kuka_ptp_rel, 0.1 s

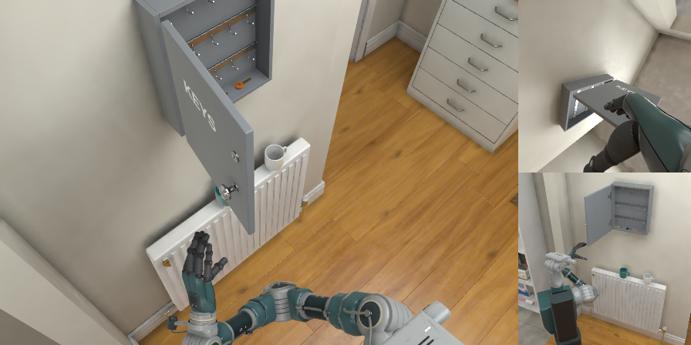R joints 41 18 -31 108 -99 -97 -3, 470 -288 1100, -33 -94 3, 46 -13 88, 96, tips 15 -12 123, 21 102 126, 4 106 126, -13 107 122, -27 101 104. Torso joints 551. Camera 329 124 2089, 4 -54 -84, -100 -7 0

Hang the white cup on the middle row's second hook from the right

PTP_REL {A1 -4.01, A2 2.44, A3 1.17, A4 3.06, A5 2.89, A6 0.46, A7 -0.15}
